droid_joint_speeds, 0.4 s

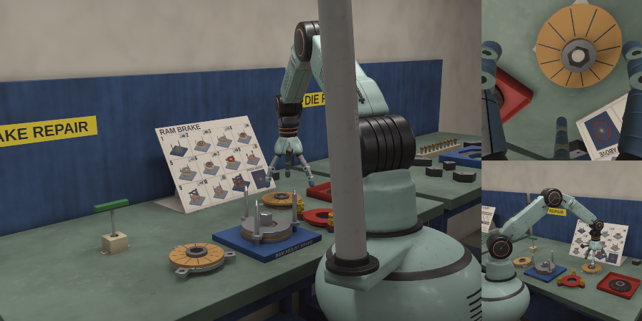R joints 37 44 81 4 51 -47, 467 -354 84, -1 -1 -100, 99 15 -1, 142, tips 0 -82 147, 72 41 147, -71 41 147. Torso joints 307. Base. Camera -452 896 491, 66 -72 -21, -74 -67 -3

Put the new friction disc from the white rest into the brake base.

[-0.12, 0.03, 0.04, -0.01, -0.07, 0.12, 0.00, 0.000, 0.000, 0.000, 0.000, 0.000, 0.000, 0.000, 0.000, 0.000, 0.000, 0.000, 0.000, 0.000]
